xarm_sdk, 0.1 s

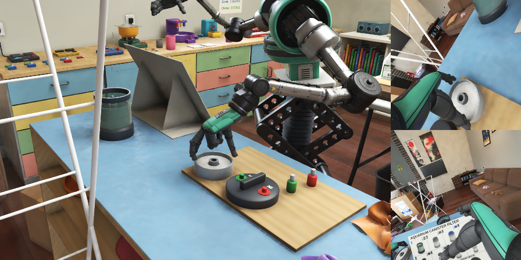R 520 -67 393, -14 85 -51, 97 22 12, 96, tips 15 -12 123, 21 106 124, 4 106 125, -13 107 122, -28 104 102. L 315 548 64, 0 12 -99, -97 -22 -2, 96, tips 15 11 123, 24 -107 124, 6 -104 126, -10 -42 56, -22 -41 51. Base. Camera 309 1463 526, 6 -92 -39, -100 -7 1
right.set_servo_cartesian([520.2, -67.3, 393.4, 167.2, -58.6, 114.0])
right.set_gripper_position(850)
right.move_thumb(15.0, -12.0, 123.1)
right.move_index(21.1, 105.6, 124.2)
right.move_middle(4.0, 106.2, 125.3)
right.move_ring(-12.5, 106.7, 121.6)
right.move_little(-28.1, 104.4, 102.2)
left.set_servo_cartesian([315.3, 548.2, 64.4, -178.6, 6.6, -77.1])
left.set_gripper_position(850)
left.move_thumb(15.1, 10.9, 123.4)
left.move_index(23.7, -107.0, 123.8)
left.move_middle(6.4, -104.3, 125.7)
left.move_ring(-10.4, -42.4, 55.8)
left.move_little(-21.8, -41.5, 51.2)
base.move(0.0, 0.0, 0.0)

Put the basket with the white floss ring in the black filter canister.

right.set_servo_cartesian([520.4, -67.2, 393.3, 167.2, -58.6, 114.0])
left.set_servo_cartesian([316.3, 548.6, 73.0, -179.5, 4.2, -77.7])
left.move_thumb(14.9, 13.0, 123.4)
left.move_index(23.7, -106.0, 124.8)
left.move_middle(6.4, -105.3, 125.7)
left.move_ring(-10.4, -41.4, 59.8)
left.move_little(-20.8, -39.5, 56.2)
base.move(0.1, 0.1, 0.0)
